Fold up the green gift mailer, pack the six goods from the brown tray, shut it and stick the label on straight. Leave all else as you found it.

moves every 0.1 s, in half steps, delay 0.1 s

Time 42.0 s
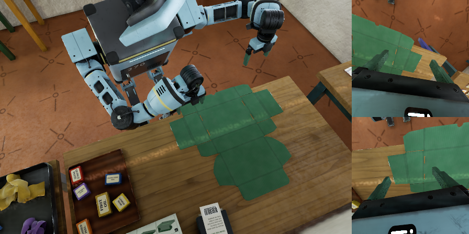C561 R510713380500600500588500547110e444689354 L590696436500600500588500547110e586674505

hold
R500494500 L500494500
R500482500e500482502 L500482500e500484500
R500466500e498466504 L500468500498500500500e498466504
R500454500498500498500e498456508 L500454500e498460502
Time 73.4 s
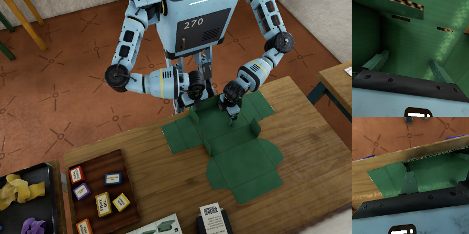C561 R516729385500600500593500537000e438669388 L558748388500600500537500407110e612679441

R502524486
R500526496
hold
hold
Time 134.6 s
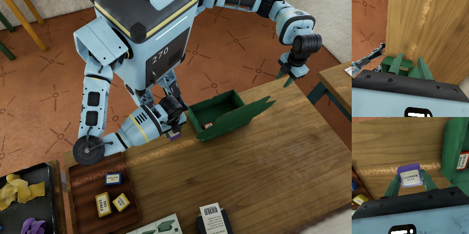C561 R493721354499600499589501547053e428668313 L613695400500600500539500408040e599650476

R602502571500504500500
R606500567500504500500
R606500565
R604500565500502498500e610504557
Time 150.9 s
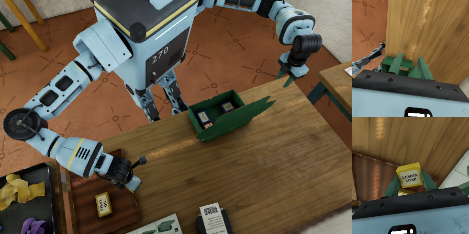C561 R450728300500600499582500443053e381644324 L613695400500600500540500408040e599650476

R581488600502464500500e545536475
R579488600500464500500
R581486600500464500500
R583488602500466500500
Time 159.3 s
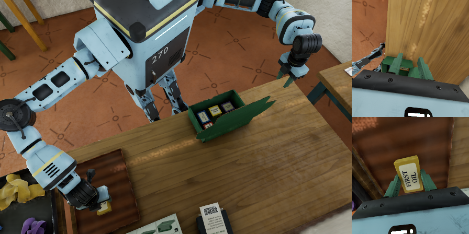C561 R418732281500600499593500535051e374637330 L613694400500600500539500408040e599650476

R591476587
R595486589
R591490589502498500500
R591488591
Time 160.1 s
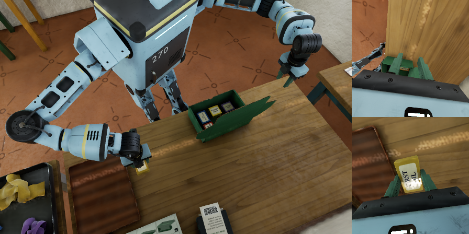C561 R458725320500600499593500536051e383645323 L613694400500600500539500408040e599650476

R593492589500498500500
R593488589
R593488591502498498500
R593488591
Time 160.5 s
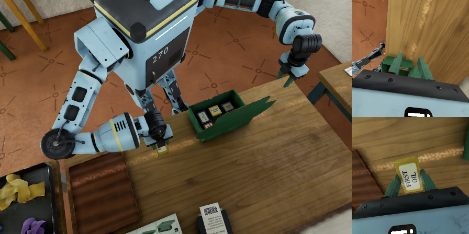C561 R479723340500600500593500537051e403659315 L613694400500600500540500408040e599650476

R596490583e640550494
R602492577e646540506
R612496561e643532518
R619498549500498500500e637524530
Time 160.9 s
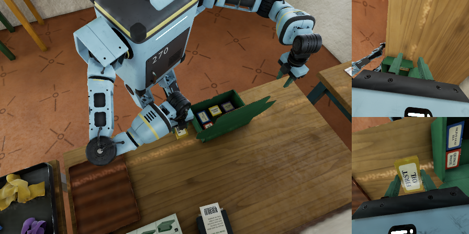C561 R501721358500600500593500538051e433670313 L613694400500600500540500408040e599651476

R621502542e627516538
R623500542e619506547
R625500542e614500553
R623504540e606496559
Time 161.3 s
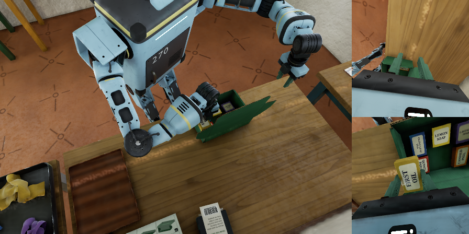C561 R528721368499600500592501538051e462674322 L613694400500600500539500408040e599650476

R613524537e590502563
R597550531e570510562
R557590518e533530549
R518612503e501544532
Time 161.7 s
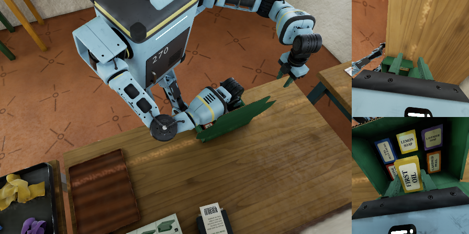C561 R551729376499600500592501538051e483674336 L613695400500600500539500408040e599650476

R500590496
R498552496
R500522496
R498512498
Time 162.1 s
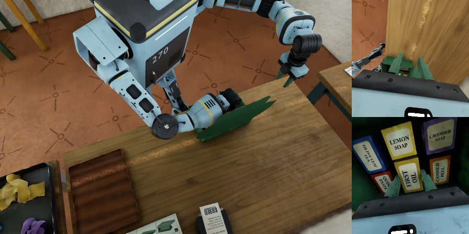C561 R551745375500600500592500538051e483681341 L613694400500600500539500408040e599650476

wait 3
R500500500
R500500500500500500514
R500500500500500500511
hold
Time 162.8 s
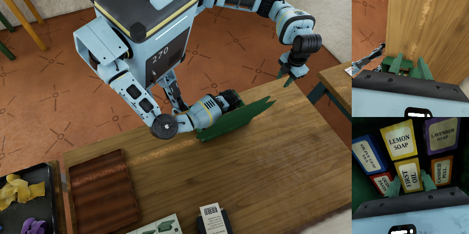C561 R551746375500600500592500538051e482682341 L613694400500600500540500408040e599650476

hold
hold
hold
R500492500
R500452500
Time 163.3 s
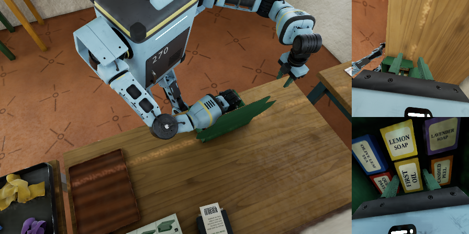C561 R551746375500600500592500538062e483682341 L613695400500600500540500408040e599650476

R500410500
R494392500500496500503e509454474
R482396503500492502493e503454472
R450420509500480502500e485470466
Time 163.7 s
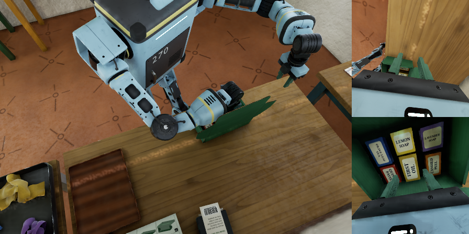C561 R551729375501600500592499540065e483676337 L613694400500600500539500408040e599650476

R419444518500466500487e465484461
R399466523500458502500e455494459
R393474525500454502494e457484461
R393480525500452502500e457482463
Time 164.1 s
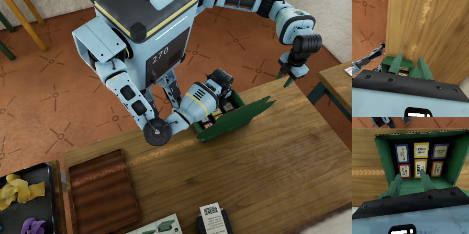C561 R535715379501600500581500559048e477671329 L613694400500600500539500408040e599650476

R399480523500456502500e463476467
R434488514500474502500e479480479
R476498505500490502500
hold
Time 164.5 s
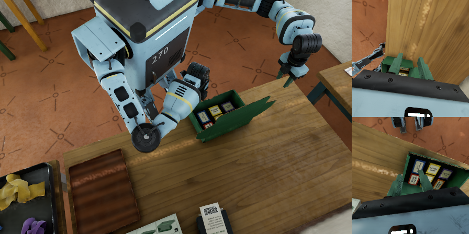C561 R516711383501600499560500580042e470667322 L612694400500600500539500408040e599650476

hold
hold
R500500500 B499503497
B497508492
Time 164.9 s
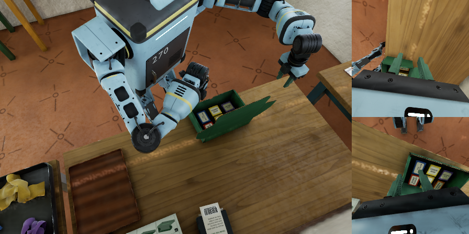C561 R515711383500600499559500580042e470666322 L613694400500600500540500408040e599650476

B495513487
B493518483
B492523478
B491527473
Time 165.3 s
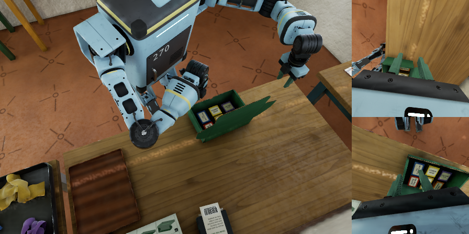C561 R515711387500600500562500578042e468666327 L613694400500600500536500407040e602650476

B490531470
B489534468
B488535466
B487536464
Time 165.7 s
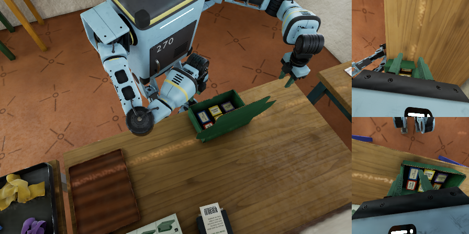C561 R516711395500600500569500572042e463666340 L615694400500600500528500404040e611650477

B487536464
B488536465
B489534467
B490532469
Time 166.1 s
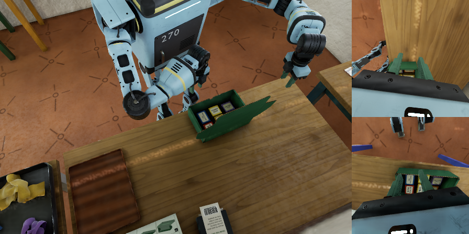C561 R518711406500600499577500564042e459666357 L616694400500600500517500401040e621650476

B490528472
B491524476
B493520480
B495516485
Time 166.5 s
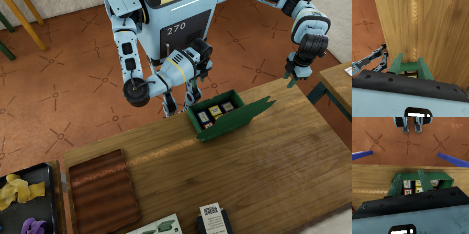C561 R521711414500600499582500557042e458666371 L618695400500600500508500400040e629650475

B496510490
B498505495
hold
hold
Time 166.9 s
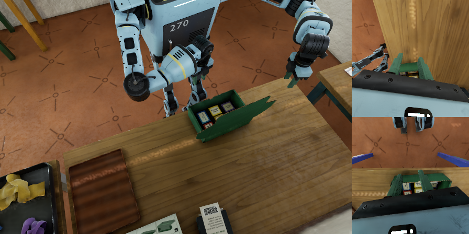C561 R522711418500600499584500555042e458666376 L619695400500600500505500400040e632650475

hold
hold
hold
hold
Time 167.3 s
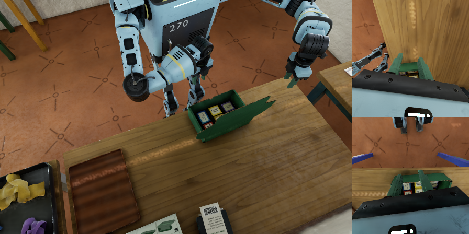C561 R522711417500600499584500555042e458666376 L619695399500600500505500400040e632650475

hold
R455500479500472500500 L496502492502496500500
R409498459500446500500 L492506484504490500500
R389498451500436500500 L487506478504488500500
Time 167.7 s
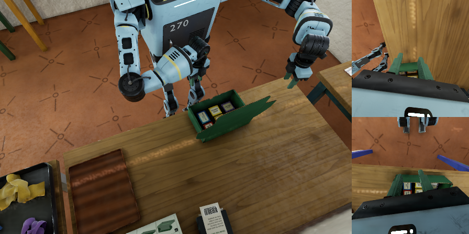C561 R515711414500600499575500566042e453666375 L618695398500600501507501400040e632650474

R389500455500436500500 L489504478504488502500
R399500453500436502500 L493506482504488502500
R410498445502436502500 L491506482504488500500
R448492421504442502500 L491506480504488500500
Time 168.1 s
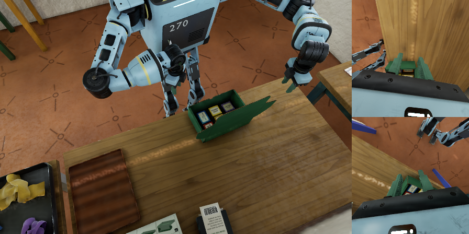C561 R492711404500600500535500594042e423659376 L616696394499600504517504401040e628651468

R487486396504448500500 L491506478504490500504
R517480381506456502500e502470494 L491508478504490502500
R528478377506460502500e528476483 L493508480502488502500
R534478379506462502500e541484481 L493506480502488500500
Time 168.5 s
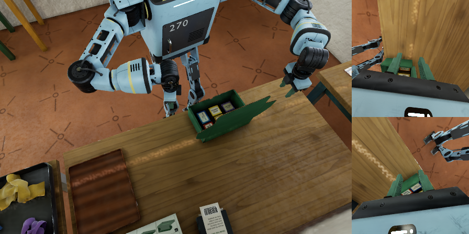C561 R490707381499600504499496600042e412652378 L614697389497600507525507403044e624651463

R533480381506464502500e553490478 L489508480504488500500
R532476379506464500500e561486478 L489502478504488500500
R537482381506466500500e575490478 L489510482504490502503
R549482391504474500500e589488481 L491504480502490502500
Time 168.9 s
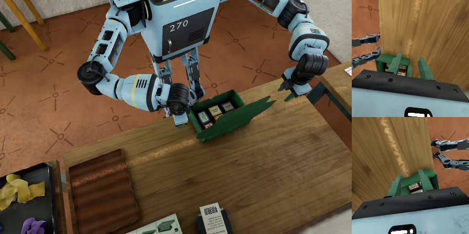C561 R497703354497599510472490596042e423649374 L612699385496599510533510406046e620651457

R557482402502482500500e602486485 L493504480504490500495
R540490439500490502500 L496504488502494500500
R515498478498496502500
hold
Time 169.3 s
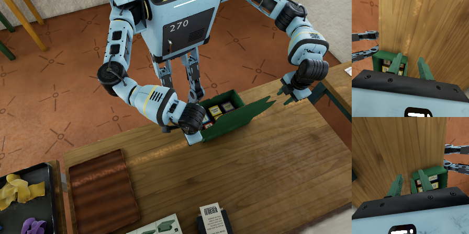C561 R506700337495599512461487591042e442647371 L611700382495599511539512409042e616651453

L498498500500500500500
hold
hold
hold
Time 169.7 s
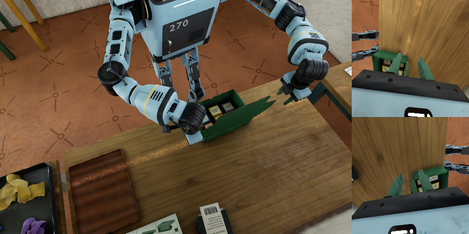C561 R506700337495599511461488591042e442647371 L611700382495599511539512409042e616651453

hold
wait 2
R524504509500500500488 L476502491500500500488
R549504521500500500476 L451504481500498500476
R557506524500498500500 L443506476
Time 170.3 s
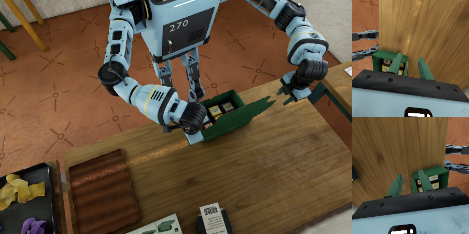C561 R508700338496599511461488591042e444647371 L609700381495599511539512409038e615651452

R551504523500498500472 L449504477500500500477
R532504515 L466504487500500500500
hold
hold
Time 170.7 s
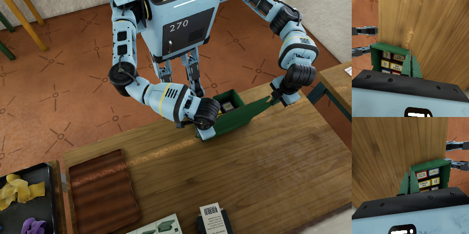C561 R517701342495599511461488591003e452648371 L600701377495599511540512409003e610652447

R508500506500502498500 L488500498500498500500
R504498516496520498500 L484500508496482498500
R501498528492538498500 L477498521494462494500
R501498536488546496500e466498499 L473500525492454494500e531510531
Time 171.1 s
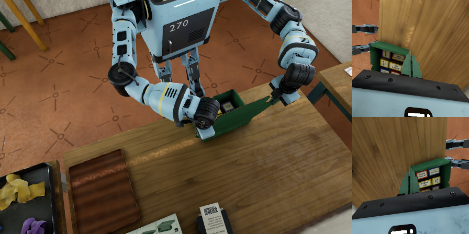C561 R517701343495599510467489594002e450648371 L599701378496599510546511412002e612652449

R503500536490548496500 L471500523492452494500
R505500536490548496500 L471502521492452496500
R507502536490548494500 L469502519490452496500
R509504536490548494500 L469504519490452498500
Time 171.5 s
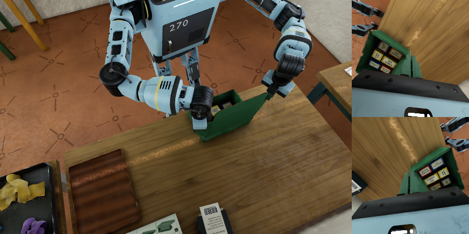C561 R515701350498600502503498600002e443648371 L595700384499600503575502434002e618655456

R509504536492548492500 L468504517490452498500
R511504534492546492500 L468504515490454498500
R513504534492546492500e494502500 L468506515490454500500
R513504532492546490500 L468506513490454500500
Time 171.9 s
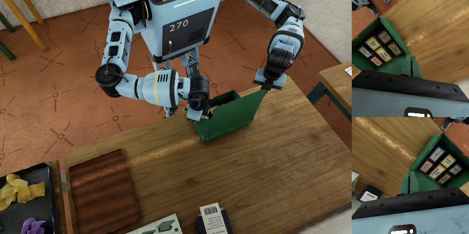C561 R516701357501600495540504592002e439650371 L589701389503600495594496466002e621659460

R515506530492546490500 L468506511488454502500
R515506528494546490500 L470506509488454502500
R517506528494546488500 L470506507488452502500e496512502
R517506526494548488500 L470506505488452504500e496512500
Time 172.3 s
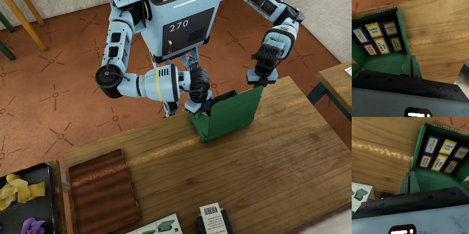C561 R518703363505599488570505571002e439652371 L583703391506599488600495502002e621663462

R517506526494546488500 L472506503486454504500
R515510524490542486500 L474510505484456504500
R513514524486536484500 L478514509478462501500
R501526530473522481500 L483524521468478493500
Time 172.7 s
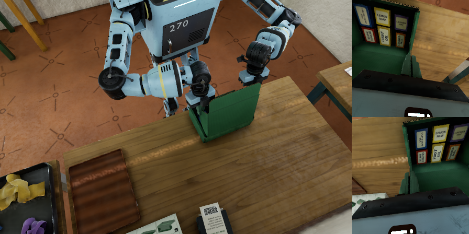C561 R521704368508598480590501543002e440655372 L577704392509598480593499537002e620666462

R489536534459508481500e480526509 L485534530460494485500
R485542534455502481500e482532511 L485540534455498481500
R487540528457500481500e488540512 L487538530457500481500
R491528518474500489500 L490526516476500489500
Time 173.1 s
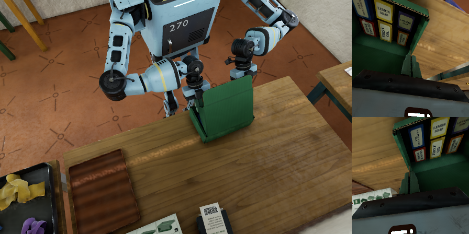C561 R521711375519587454594497534002e437661374 L574711398520587454589504545002e622674471

L496506504492500496500
hold
hold
R500502500498500498500
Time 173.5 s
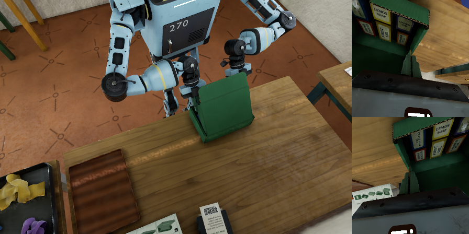C561 R519714377523580445594497534002e437665375 L572715400524580445589504545002e622677474

hold
hold
hold
hold
R496500498496494502521 L500496500
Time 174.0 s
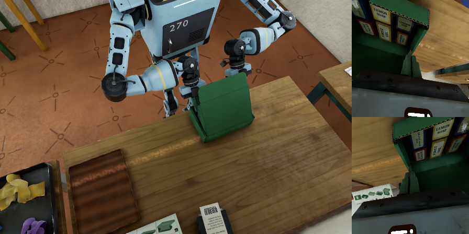C561 R519714377523580445594496534002e437665375 L572715400524580445589504545002e622678474

R490504504498488506500
R475520543510492510500
R454532571522494513500e482512507
R425520534518482511500e422482510
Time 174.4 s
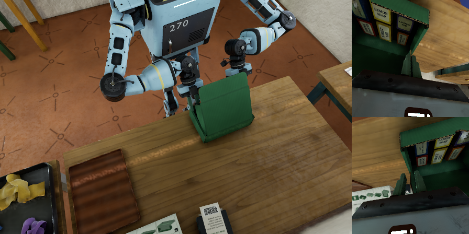C561 R515718383522584450592500540023e435665375 L572714400523581445589504545002e622677474

R405502475510464510493e365450520
R426498432506448512500e371438526
R467500413506438514494e421434518
R509502408504438512500e478438499
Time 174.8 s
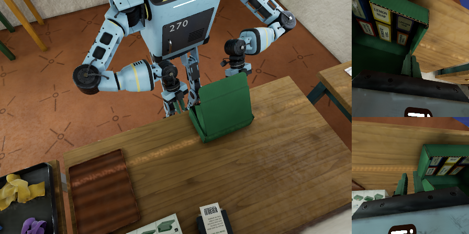C561 R499719376526590464575504566010e413657379 L572714400524580446589504545002e622678474

R533506407504440512500e518456485
R539508411504442512497e541468477
R539502413504442510500e553474476
R542504419504442510495e563488478
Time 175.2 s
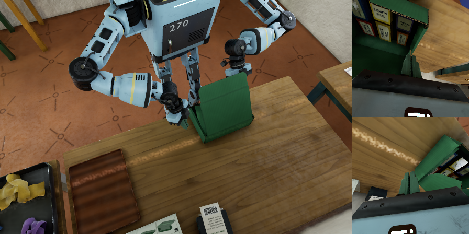C561 R506720356531593481539506592003e415647377 L572714400523581446589504545002e622677474

R560504432504440512500 L500498500
R581514458504436514500
R602520493504436512500
R613520521502444510500
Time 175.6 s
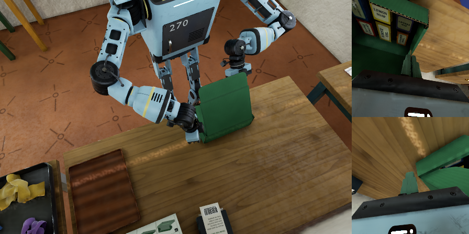C561 R521722344527596499493503600000e434647372 L572715400524580445589504545002e622677474

R609536541502454510500e628526508
R593548549502464506500e613530517 L500498500498500498521
R553542536500480504500 L504498500498504496500
R516520514 L504500506502510494500
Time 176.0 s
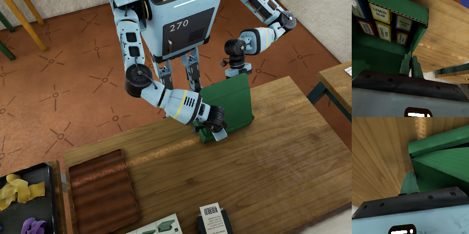C561 R543731353520598509461499592000e461653373 L573714400524580445590503544015e622677474

R498512504 L487516544514508500500
R498508502 L474528581526506507503
L500508570534524503500e525476521
L539474539538548495500
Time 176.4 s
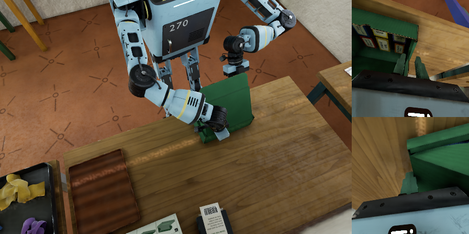C561 R544732354519598509460499592000e465654374 L570718412519587455593499537026e623678477

L553448518538560491500
L542438511534566491500
L522426505528570491500
L506416502522570493505
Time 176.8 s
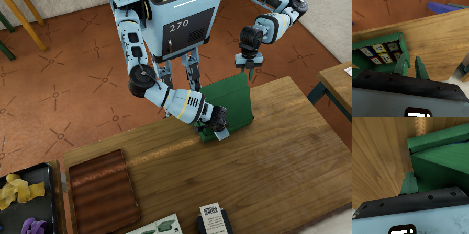C561 R544732354519598509460499592000e464655374 L579707415508596472599488490026e632664481

L498410500516570496500
L492408498514572496497
L476410493506572496500
L453416483496570500500
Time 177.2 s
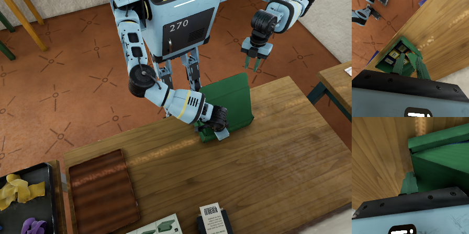C561 R544732354519598509461499592000e464655374 L578687415500598481578489439028e633651478

L421434468480564505500
L393454451464554509500e472492449
L378474444454542509500
L378486438450532509506
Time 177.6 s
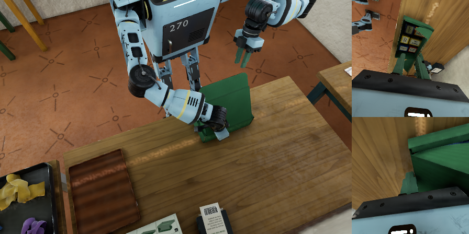C561 R544733354519598509461499592000e464655374 L559674407485593466545476414028e629646468

L382498433448522510500
L390504433448514508500
L427504456464508505500
L471502483
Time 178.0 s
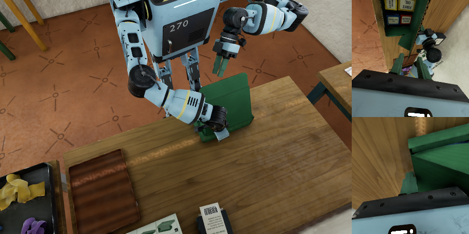C561 R544733354519598509461499592000e464655374 L535673393474575439533448421034e619653456

L498500496496500502500
hold
L502504500498500502491
R500502500 L504520490496502500500
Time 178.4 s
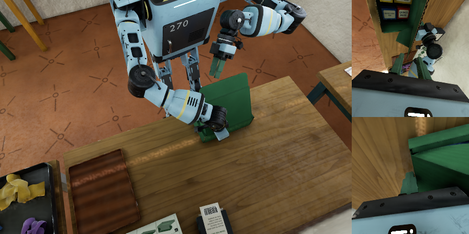C561 R544732354519598509461500592000e464655374 L533673392472572437533446423034e617654454

R498502498 L509538478496502498489
R498502496500502500500 L513546472
L511544472498500500484
R498500498 L505526482
